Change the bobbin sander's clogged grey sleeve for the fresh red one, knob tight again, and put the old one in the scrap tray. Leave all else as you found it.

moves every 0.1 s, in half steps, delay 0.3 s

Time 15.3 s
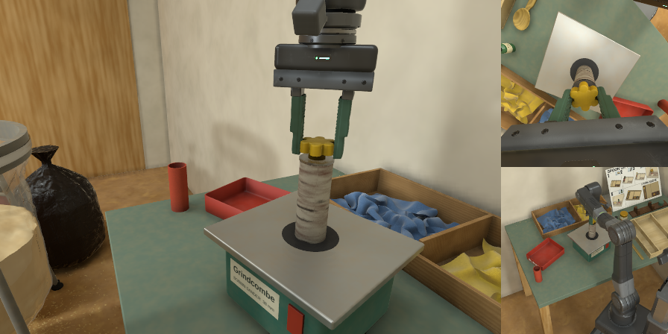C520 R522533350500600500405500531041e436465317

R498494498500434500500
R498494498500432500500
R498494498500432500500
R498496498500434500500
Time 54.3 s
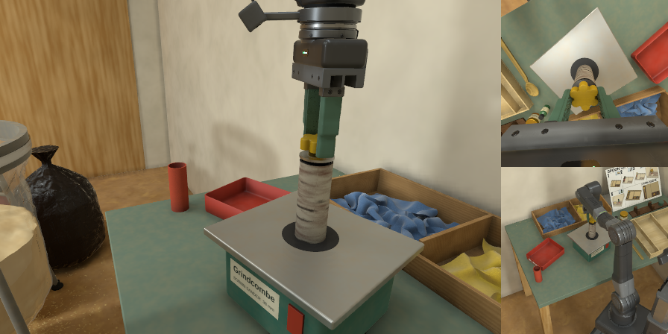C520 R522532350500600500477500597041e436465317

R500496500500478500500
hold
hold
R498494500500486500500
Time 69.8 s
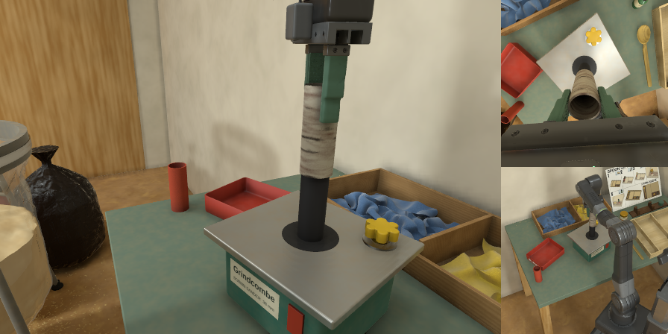C520 R522520350500600500519500402042e436465317

R498474500
R498484500
hold
hold
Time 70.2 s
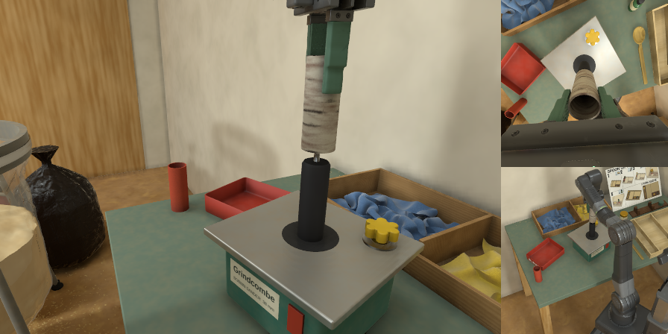C520 R522512350500600500519500402042e436465317

hold
R495500512
R491500527
R488500541
R485500551
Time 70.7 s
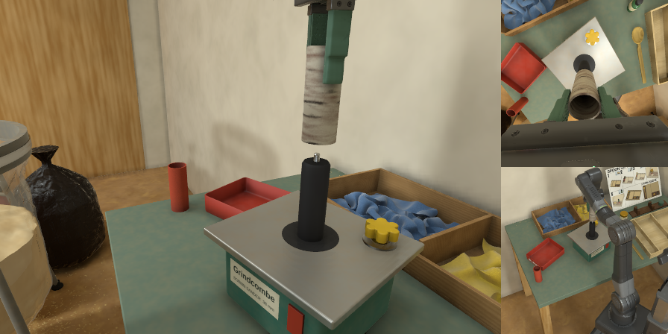C520 R522510350500600500519500402042e436465317

R482502562
R479504572
R478514580
R477526584
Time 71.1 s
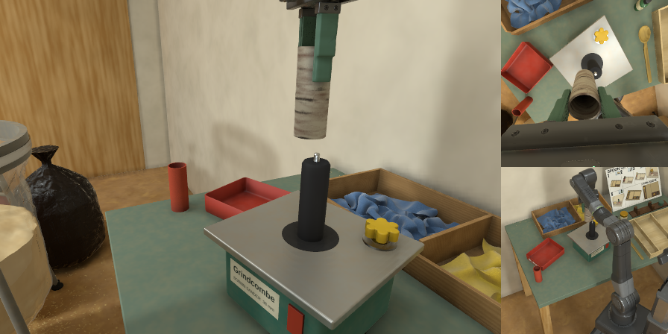C520 R520511359500600499519499402042e437465320

R475534584
R474540582
R476542580
R478542578
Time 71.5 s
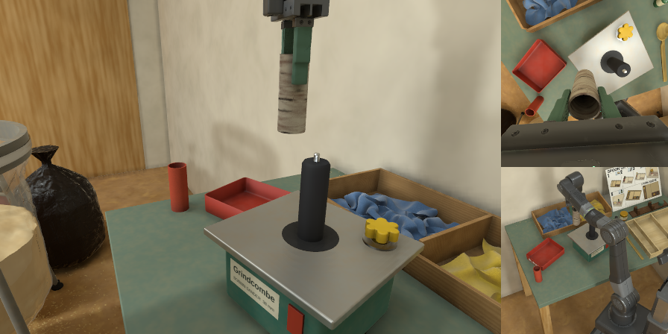C520 R515514376500600499519499402042e438467326

R480540576
R480542576
R480546574
R483550571
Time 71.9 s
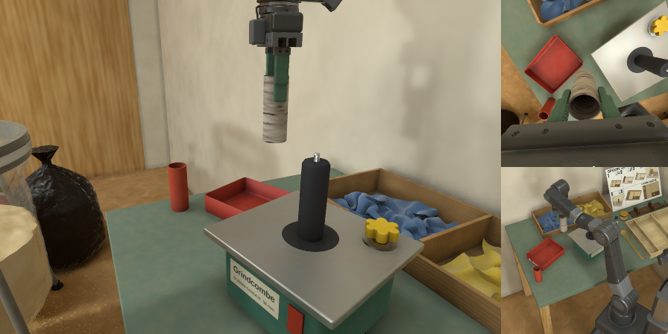C520 R510524395500600499519499402042e440470335

R486556559
R487562547
R489570533
R492574521
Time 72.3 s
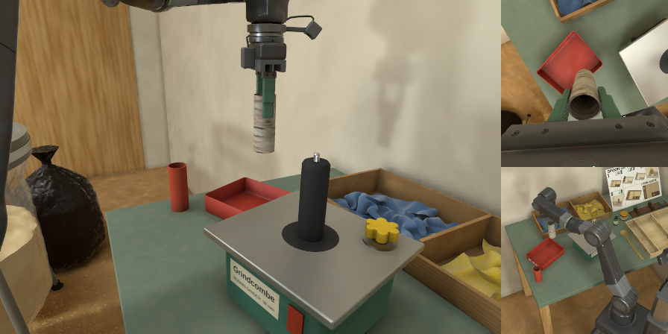C520 R507534412500600499519499402042e442474345

R493572511
R495566506
R496560500
R496554498
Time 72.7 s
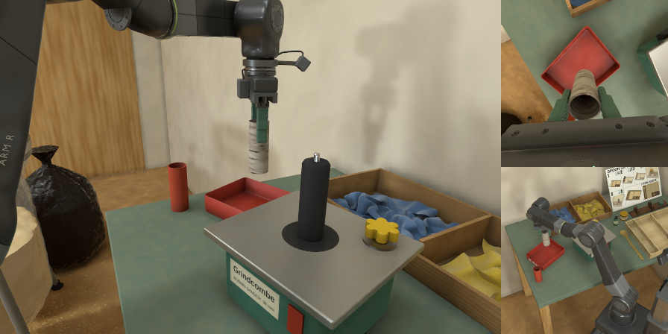C520 R505550420500600499519499402042e444478352

R498546500
R502540500
R502534500
R502530500
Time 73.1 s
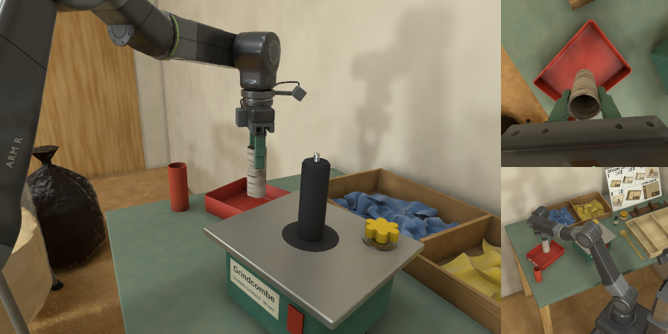C520 R504564421500600499519499402042e445479354

R498522498
R496516498
R498508500
R500506500
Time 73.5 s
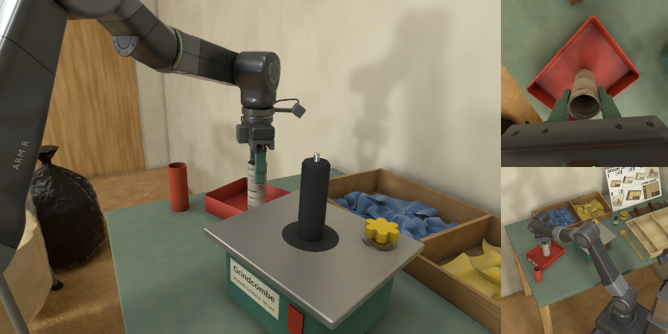C520 R504572422500600500519500402042e446481357

hold
hold
hold
hold
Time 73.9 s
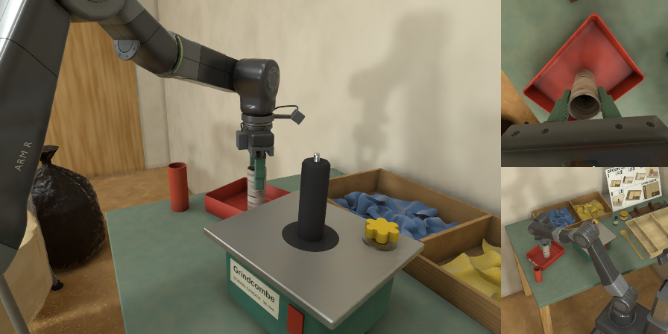C520 R504575422500600500519500402042e447482357

hold
hold
hold
R500498498500500500525
hold
hold
R498500498
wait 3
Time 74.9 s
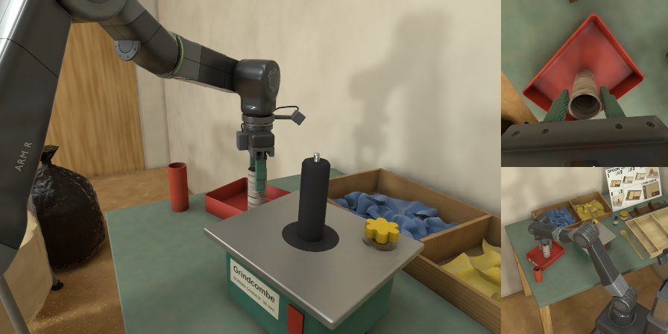C520 R504575421500600500519500402061e447482357

hold
R498488498
R498476500
R498464500
R498454500
R492444499
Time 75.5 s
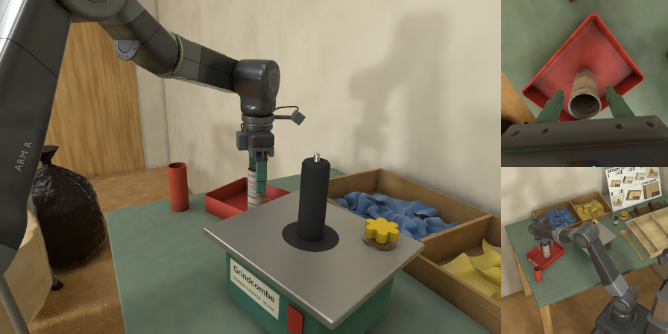C520 R504575421500600499519499402067e446482357

R480442498
R458456502
R439472508
R427486511
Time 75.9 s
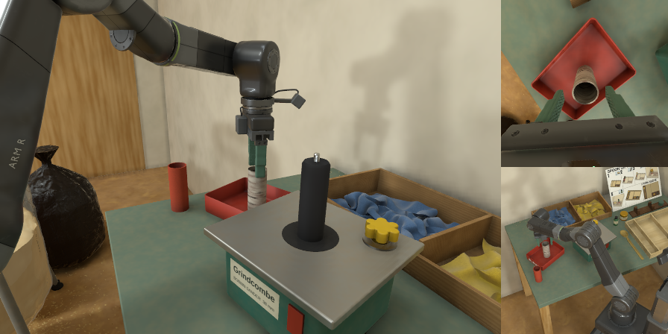C520 R503565422500600500519500402067e445480355

R423494510
R421498510
R421500510
R425500508
